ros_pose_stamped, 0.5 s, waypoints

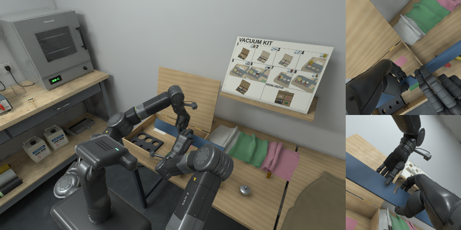R 576 15 208, 88 0 -47, 47 0 88, 50, tips 14 12 125, 23 77 125, 6 77 125, -10 43 56, -22 42 51. L 596 76 216, -47 0 -88, -88 5 47, 7, tips 15 -34 125, 21 -56 126, 4 -55 126, -13 -55 122, -28 -55 109. Base. Camera -26 -366 903, 63 49 -60, 58 -81 -6
right_pose: {position: {x: 0.5761, y: 0.0152, z: 0.2084}, orientation: {x: 0.606, y: 0.606, z: 0.363, w: 0.364}}
right_gripper: {position: 0.0500}
right_thumb: {thumb_x: 0.0145, thumb_y: 0.0121, thumb_z: 0.1245}
right_index: {index_x: 0.0234, index_y: 0.0771, index_z: 0.1252}
right_middle: {middle_x: 0.0062, middle_y: 0.0770, middle_z: 0.1253}
right_ring: {ring_x: -0.0103, ring_y: 0.0433, ring_z: 0.0559}
right_little: {little_x: -0.0221, little_y: 0.0421, little_z: 0.0506}
left_pose: {position: {x: 0.5964, y: 0.0763, z: 0.2156}, orientation: {x: 0.668, y: -0.703, z: -0.166, w: 0.176}}
left_gripper: {position: 0.0068}
left_thumb: {thumb_x: 0.0150, thumb_y: -0.0336, thumb_z: 0.1248}
left_index: {index_x: 0.0207, index_y: -0.0557, index_z: 0.1256}
left_middle: {middle_x: 0.0041, middle_y: -0.0552, middle_z: 0.1257}
left_ring: {ring_x: -0.0125, ring_y: -0.0546, ring_z: 0.1220}
left_little: {little_x: -0.0280, little_y: -0.0553, little_z: 0.1093}
base: {forward: 0.0000, left: 0.0000, turn_left: 0.000}

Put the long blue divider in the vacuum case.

right_pose: {position: {x: 0.5758, y: 0.0154, z: 0.2090}, orientation: {x: 0.606, y: 0.606, z: 0.364, w: 0.364}}
right_gripper: {position: 0.0351}
right_thumb: {thumb_x: 0.0177, thumb_y: 0.0464, thumb_z: 0.1172}
right_index: {index_x: 0.0223, index_y: 0.0627, index_z: 0.1225}
right_middle: {middle_x: 0.0061, middle_y: 0.0602, middle_z: 0.1208}
right_ring: {ring_x: -0.0106, ring_y: 0.0428, ring_z: 0.0557}
right_little: {little_x: -0.0217, little_y: 0.0421, little_z: 0.0505}
left_pose: {position: {x: 0.5963, y: 0.0763, z: 0.2156}, orientation: {x: 0.668, y: -0.703, z: -0.166, w: 0.176}}
left_gripper: {position: 0.0000}
left_thumb: {thumb_x: 0.0210, thumb_y: -0.0766, thumb_z: 0.1009}
left_index: {index_x: 0.0199, index_y: -0.0329, index_z: 0.1150}
left_middle: {middle_x: 0.0051, middle_y: -0.0424, middle_z: 0.1194}
left_ring: {ring_x: -0.0117, ring_y: -0.0473, ring_z: 0.1192}
left_little: {little_x: -0.0280, little_y: -0.0510, little_z: 0.1092}
